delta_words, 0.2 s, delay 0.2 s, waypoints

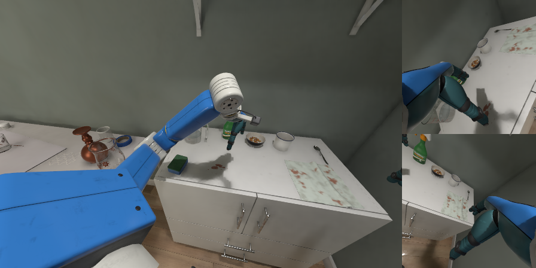R 379 238 127, 0 100 0, 55 0 84, 96, tips 15 -12 123, 21 106 124, 4 106 125. L 128 300 404, 0 100 0, -55 0 -84, 96, tips 15 12 123, 21 -106 124, 4 -106 125. Base. Head 33 35. Camera 611, 0 57 82, 100 0 0

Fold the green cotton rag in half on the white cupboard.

R left 1 up 1 near 2 tipaway 0 L left 1 up 1 near 1 tipaway 0 B571486574
